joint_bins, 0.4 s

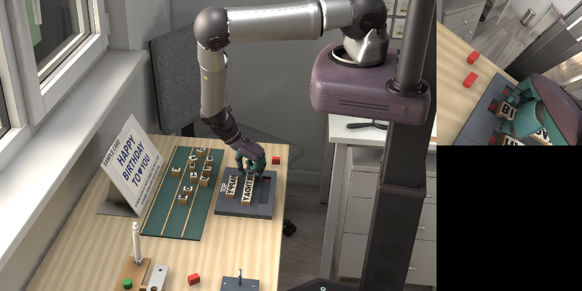R joints -22 93 -28 89 -137 -49 -38, 331 -58 29, 0 0 -100, -99 -15 0, 17, tips 15 24 124, 15 70 125, 6 43 73, -10 40 66, -22 39 59. Torso joints 914. Base. Camera 11 1352 986, 25 -82 -51, -96 -29 0

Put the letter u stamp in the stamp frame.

131 115 125 135 133 115 137 46 128 128 128 128 128 128 128 128 128 128 128 128 129 128 129 128 128 128 128
